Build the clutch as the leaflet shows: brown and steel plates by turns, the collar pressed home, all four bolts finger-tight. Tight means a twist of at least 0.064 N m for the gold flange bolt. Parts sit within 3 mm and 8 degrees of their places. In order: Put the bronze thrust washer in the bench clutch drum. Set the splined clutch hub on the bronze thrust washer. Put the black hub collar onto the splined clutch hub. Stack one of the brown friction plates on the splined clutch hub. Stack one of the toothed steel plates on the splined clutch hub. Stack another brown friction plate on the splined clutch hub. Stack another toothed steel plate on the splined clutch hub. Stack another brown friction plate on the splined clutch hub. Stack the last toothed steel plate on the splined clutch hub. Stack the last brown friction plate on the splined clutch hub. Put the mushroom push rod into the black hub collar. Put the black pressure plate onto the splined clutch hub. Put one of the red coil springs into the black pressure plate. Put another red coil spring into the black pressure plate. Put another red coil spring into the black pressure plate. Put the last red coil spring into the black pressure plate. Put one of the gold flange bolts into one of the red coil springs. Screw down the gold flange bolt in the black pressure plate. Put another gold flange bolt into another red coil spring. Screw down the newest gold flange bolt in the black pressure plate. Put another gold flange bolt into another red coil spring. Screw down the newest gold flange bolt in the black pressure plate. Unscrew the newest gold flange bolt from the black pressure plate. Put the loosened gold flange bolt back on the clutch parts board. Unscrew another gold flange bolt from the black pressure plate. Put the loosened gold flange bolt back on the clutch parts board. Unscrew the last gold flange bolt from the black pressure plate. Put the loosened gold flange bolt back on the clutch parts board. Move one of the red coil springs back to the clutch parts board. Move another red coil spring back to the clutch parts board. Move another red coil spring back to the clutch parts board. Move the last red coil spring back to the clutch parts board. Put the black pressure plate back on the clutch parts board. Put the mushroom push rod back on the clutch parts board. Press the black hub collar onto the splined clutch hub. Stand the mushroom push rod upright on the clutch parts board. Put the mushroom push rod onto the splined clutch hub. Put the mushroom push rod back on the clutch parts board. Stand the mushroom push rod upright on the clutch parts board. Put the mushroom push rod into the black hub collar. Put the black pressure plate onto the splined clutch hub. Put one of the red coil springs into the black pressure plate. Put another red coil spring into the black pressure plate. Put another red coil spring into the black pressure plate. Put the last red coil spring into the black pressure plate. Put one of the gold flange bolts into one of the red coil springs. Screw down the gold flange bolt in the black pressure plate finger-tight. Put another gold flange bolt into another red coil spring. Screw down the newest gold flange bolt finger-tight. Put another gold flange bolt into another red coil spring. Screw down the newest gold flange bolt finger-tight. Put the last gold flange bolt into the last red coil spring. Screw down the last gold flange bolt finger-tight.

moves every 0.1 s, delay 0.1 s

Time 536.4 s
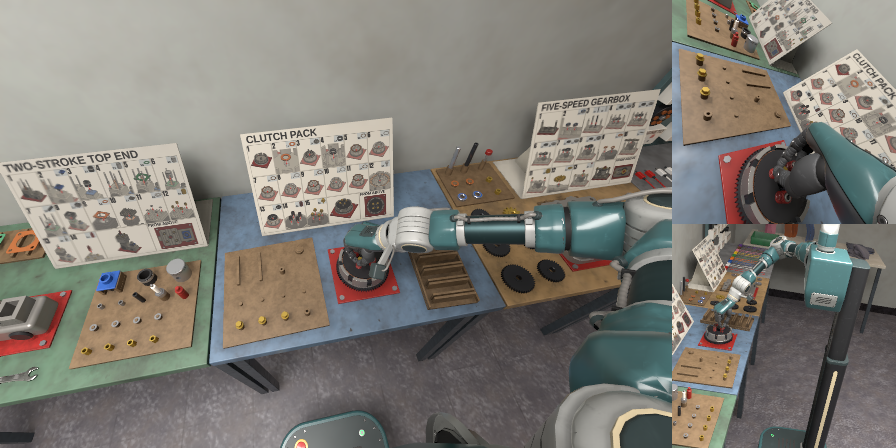C553 R517656338500600499416501554000t518541623i517553623m507544565r490541558l479541552e603567297 E489553

R501500502500480500500m500501498r499501499l500501499e489474516
R501499503500481500500m500501498e492486510
R501500502500479499500r499501499e496504503
R501500502501476500500r500502499e500518497
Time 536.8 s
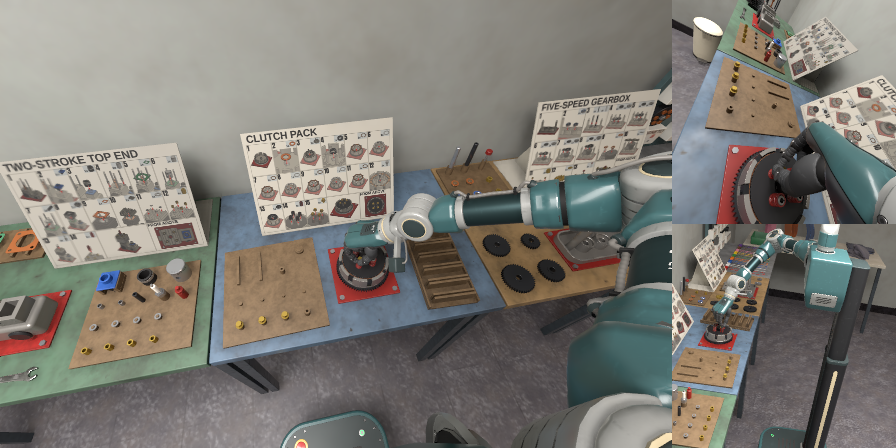C553 R517656338501600499404501527000t520541622i517553623m507545563r490541557l478542551e599561302 E489553

R500499502500473500500e500525495
R500499502500473500500
R500500502500468500500
R500499502500456500500
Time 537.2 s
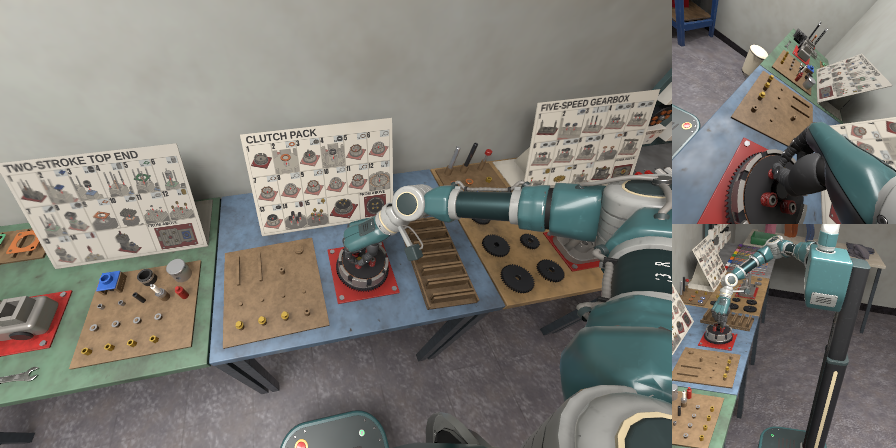C553 R517656338501600499400501491000t521543622i517554624m507545562r490543556l478542551e598569301 E489553

R499499502500447500500
R498499502500445500500
R498499502500444500500e457505525
R498498502499444500500
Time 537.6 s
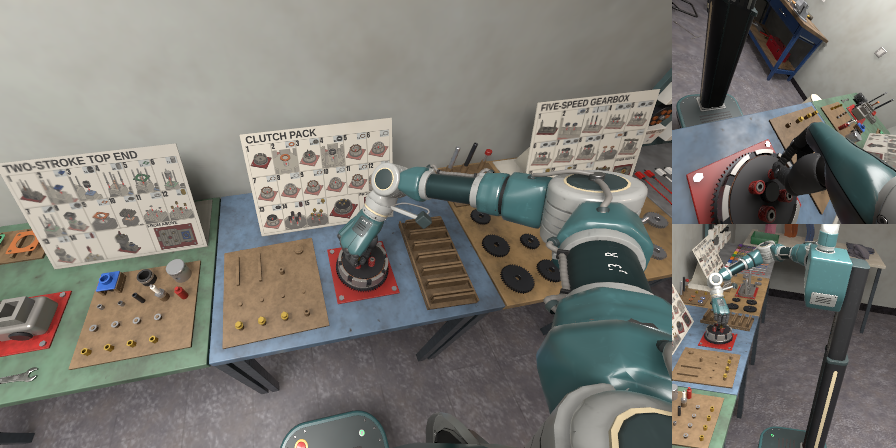C553 R517656338500600500442500418000t522545621i516554624m507545562r490543556l478542551e582574311 E489553

R498498502500444500500e457497521
R497498501500444500500
R497498501500444499500e461491516
R497498500500444499500
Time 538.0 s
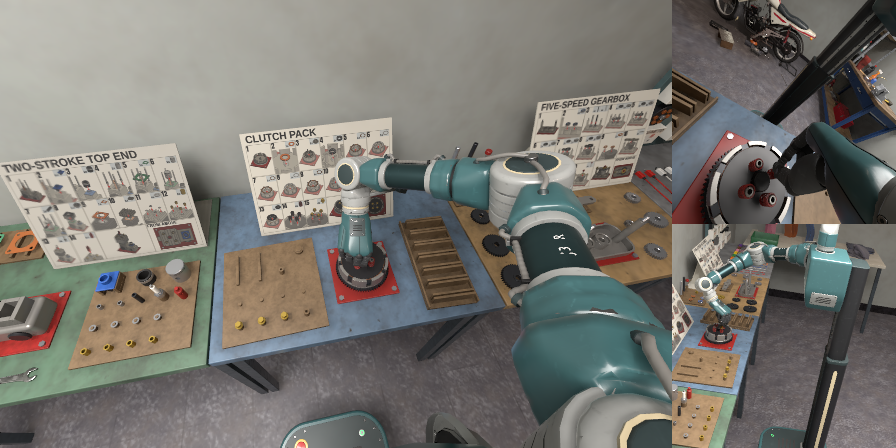C553 R518656338499600500520500402000t521545621i517554624m507545562r490543556l478542551e566572318 E489553

R496498500500454499500e476490508
R496498499500475499500
hold
hold
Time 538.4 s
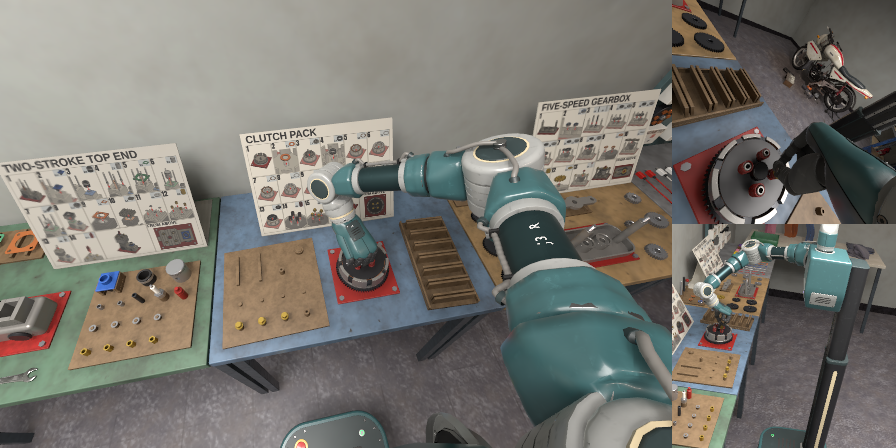C553 R518656338500600500559500419000t522546620i516554624m507545562r490543556l478542551e560569321 E489553

R495498498500503500500
R494497497500509501500t494497502i501497499m500500502r500499502l500500501
R494497497500526501500t493490503i499503500m500499503r500497503l501498503
R495497497501543501500t493485503i499508501m500499509r500498508l501498507e519506494
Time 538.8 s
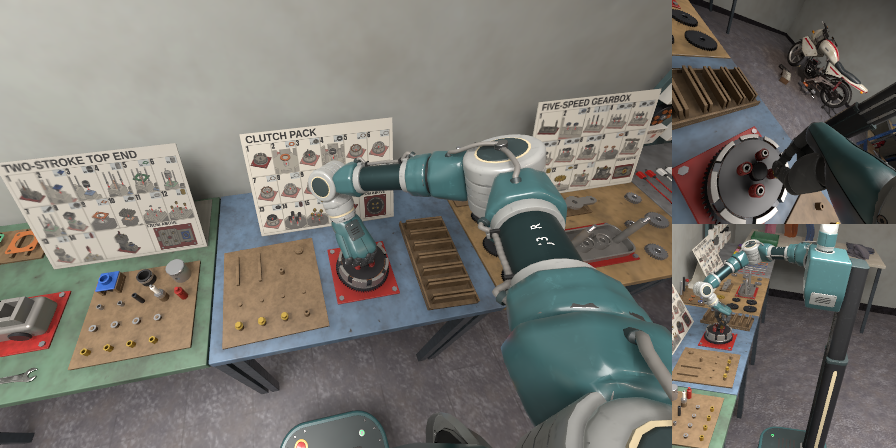C553 R518655338500600500543500410000t523545621i516556624m507545564r490542558l478541552e562570320 E489553

R495498497500552501500t492484503i499508501m500499505r500499505l500499504e528505490
R496499498500554501500t491484503i499506501r500500503l500500502e532505488
R499500499500555501500t495491501m500500502r500500502l500500502e538504484
R500499499500555501500t499499500
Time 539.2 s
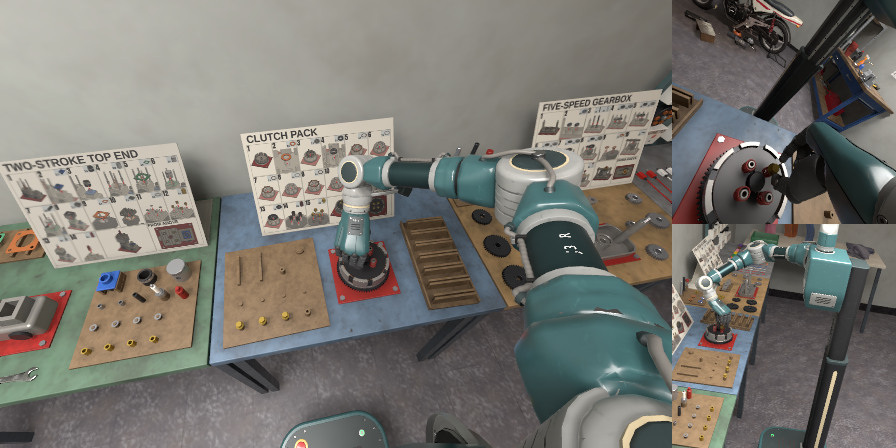C553 R517655338500600500467500406012t514527625i515564625m507544570r490540563l478540557e576572315 E489553

R500499498500554501500t501502500r500500502e542500478
R499499498500554501500t502503500m499500502r500500502l500500501
R499499499500555501500m499500502e539493475
R499498499500553501500m500500502
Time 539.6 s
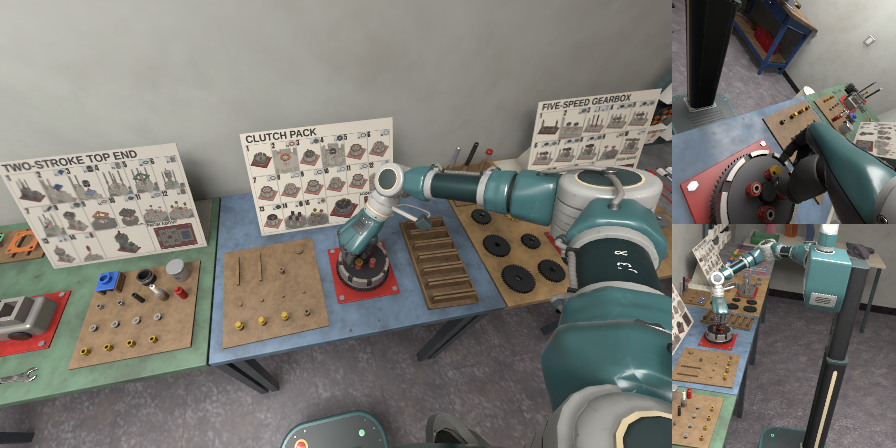C553 R517655338501600500414500449010t515529625i515564625m506544572r490540566l478540559e588571307 E489553

R499498499500544501500
R498499499501535501500m500500501e515485490
R498500499501531500500
R499499499500528500500
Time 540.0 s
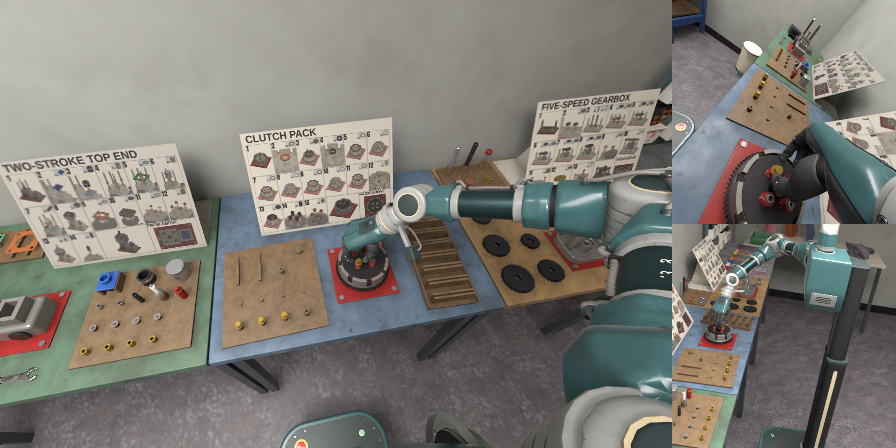C553 R517655339501600500401501514010t515529625i515564625m506544574r490540566l478540559e599564300 E489553

R499499498500526501500e507496494
R499499498500525501500
R499499497500524500500
R499499498500524500500
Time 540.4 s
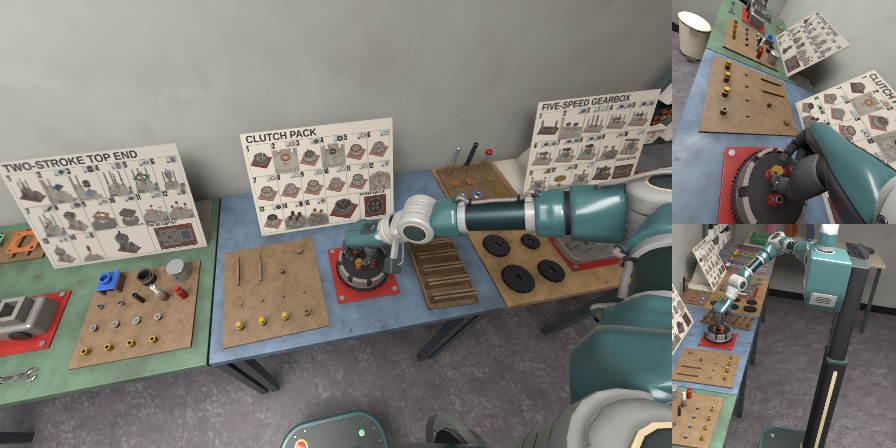C553 R517655338500600499412501548010t515529625i515564625m506544574r490540566l478540559e602565297 E489553

R498499499501529500500
R499500500501535500500
R500499500501539500500
R499499500501545500500
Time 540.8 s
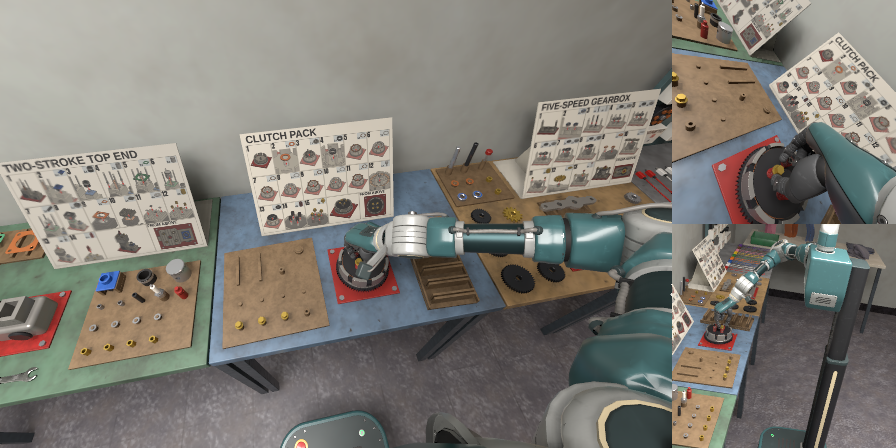C553 R517655338500600499445501584010t515529625i515564625m506544574r490540566l478540559e603576293 E489553

R498499500501551500500e479528509
R498500500501554500500
R499500500500554500500
R499502498500554500500e460530515
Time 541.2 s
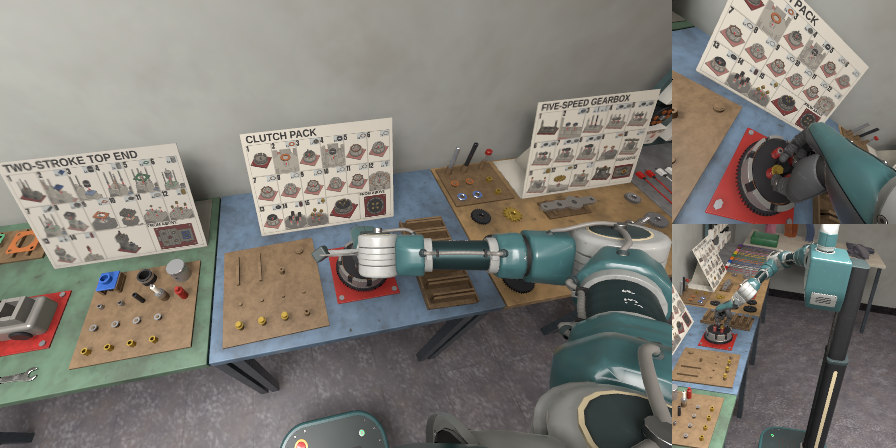C553 R517655339499600500520500598010t515529625i515564625m506544574r490540566l478540559e592589297 E489553

R499501497500550499500
R499500498499532498500
hold
R500500498500502499500
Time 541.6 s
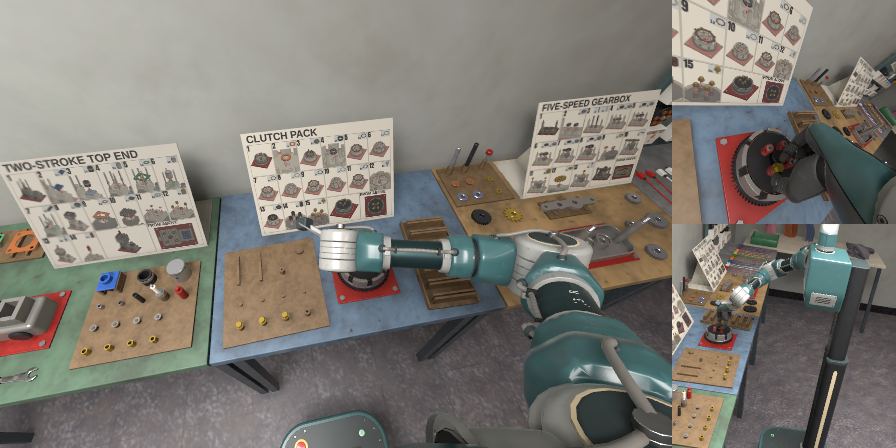C553 R517655338500600500563500578010t515529625i515564625m506544574r490540566l478540559e582597300 E489553

hold
R498500499
Rt500503500i500498500
R499500500499498500500t500506500i500495500
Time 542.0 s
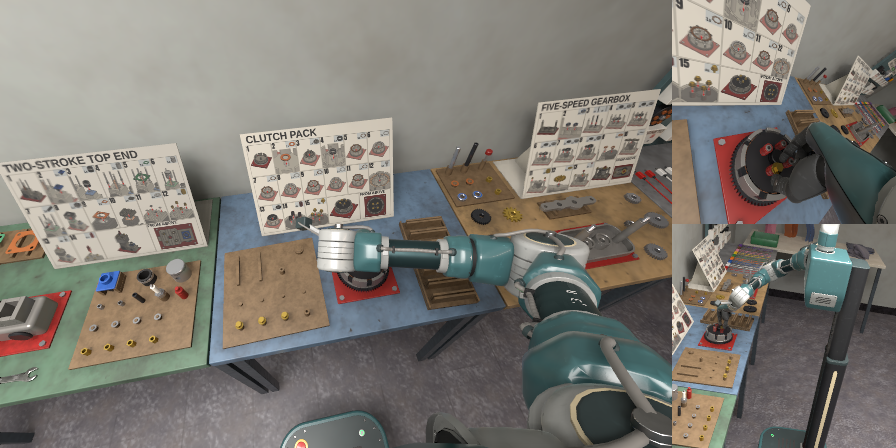C553 R517655338500600500563500578009t515530625i515564625m506544574r490540566l478540559e581597301 E489553

R501501500499497500500
R501501500500496500500t500505500i501495500
R500500499500493500500t500505500i500499500
R499500499500482500500t500503499i500497499
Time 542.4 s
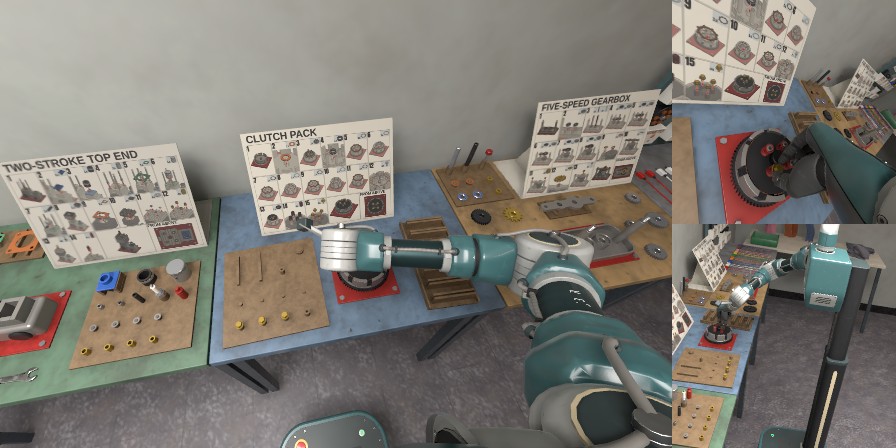C553 R517656338500600499559501581002t515535625i516560626m506544574r490540566l478540559e582596300 E489553

R500500499500470500500t500507497i501493497m500500498r500500498l501500499e524482495
R500500499500458500500t501510496i502488496m500500497r500500497l501500497
R500500499500448500500t501511496m500500497r500500497
R499499499500443500500i502490497m500500497r500500497l501500498e537466484
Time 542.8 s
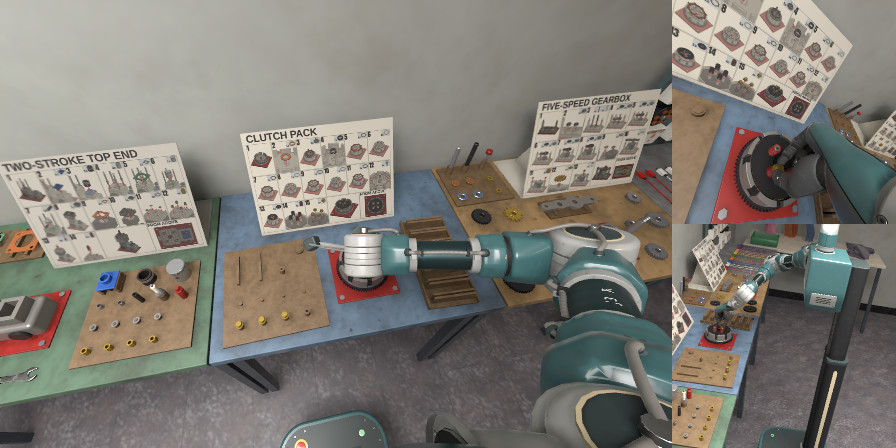C553 R517656339500600499503501600000t517536624i516558625m506544571r490540563l479540557e595586296 E489553

R500499499500443500500t498510497m500500497r500500497l500500498
R500500499500450501500m500500497r500500497l500500498
R501500499500458501500m500500497r500500497l500500498e511471500
R501500500500462500500t497508497m500500497r500501497l500501498
